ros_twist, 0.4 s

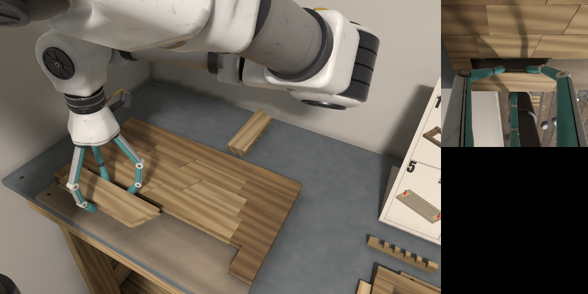R 281 -79 55, 0 0 -100, -80 -60 0, 63, tips 0 -32 198, 29 20 199, -41 23 201. Base. Camera -146 -335 563, 76 7 -65, 12 -99 3

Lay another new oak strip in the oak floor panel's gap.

twist: {linear: {x: 0.000, y: 0.004, z: -0.059}, angular: {x: 0.00, y: 0.00, z: 0.02}}
gripper: {position: 0.049}
thumb: {thumb_x: 0.000, thumb_y: 0.000, thumb_z: 0.000}
index: {index_x: 0.000, index_y: 0.000, index_z: 0.000}
middle: {middle_x: 0.000, middle_y: 0.000, middle_z: 0.000}
cmd_vel: {linear: {x: 0.000, y: 0.000}, angular: {z: 0.000}}
